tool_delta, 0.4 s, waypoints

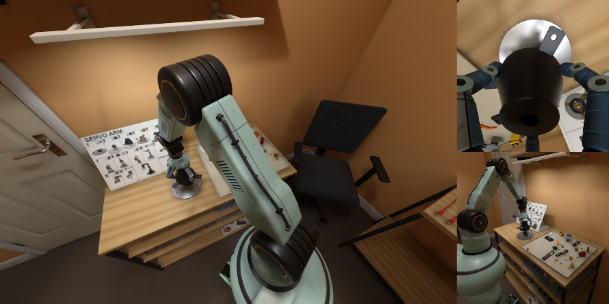R -223 644 432, 0 100 1, -77 0 64, 90, tips 0 -55 147, 44 24 146, -47 26 147. Base. Head -48 48. Camera 1553, 0 74 67, 100 0 0

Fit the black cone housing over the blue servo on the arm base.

R504504509499501500485t500513499i480489496m522490497 B500500501
